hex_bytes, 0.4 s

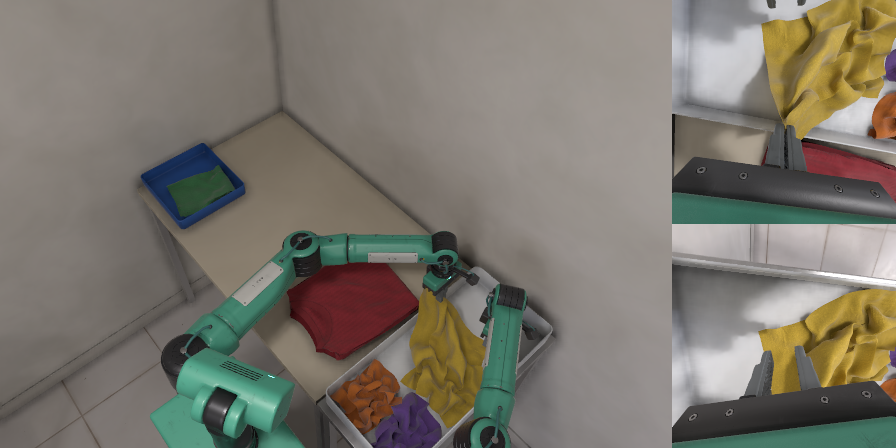R 432 1435 707, -2 100 -3, -55 -4 -84, 28. L 299 1387 815, 9 99 -11, -74 -1 -67, 2. Base. Camera 1543, 0 79 61, 100 0 0

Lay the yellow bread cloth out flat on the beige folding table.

8077F995D800800800BEC800800800800800800F96800800800
